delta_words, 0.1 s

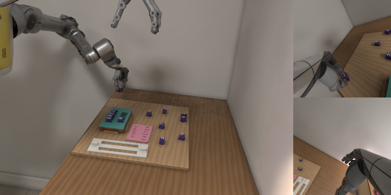R -24 110 931, 0 100 0, 96 0 -27, 104, tips 9 -10 133, 25 112 135, 7 113 135, -11 113 131. L -91 484 1501, 0 100 0, -61 0 -79, 7, tips 16 -34 134, 17 -65 135, 7 -49 67, -11 -47 60. Base. Camera 1431, 3 33 94, 100 -9 0

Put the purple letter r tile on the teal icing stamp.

R right 0 tipaway 0 L left 2 up 7 near 28 cw 8 close 7t501489497i502511497m500500500r500500500 B500500500
